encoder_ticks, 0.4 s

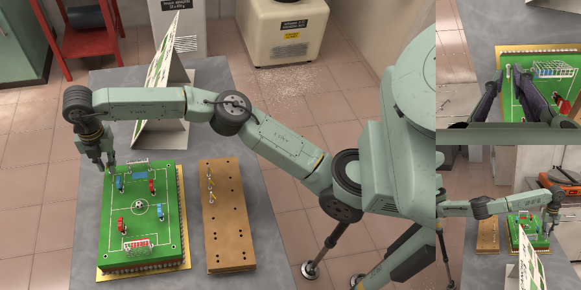R joints 24 110 -92 47 -74 101 97, 885 8 112, 1 0 -100, -95 -30 0, 20. Torso joints 617. Base. Camera 461 481 907, 12 -60 -79, -98 -20 0
2322,3298,996,2588,1208,3200,3151,20,617,0,0,2048

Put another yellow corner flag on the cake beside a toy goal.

2294,3329,1000,2520,1215,3249,3113,20,617,0,0,2048
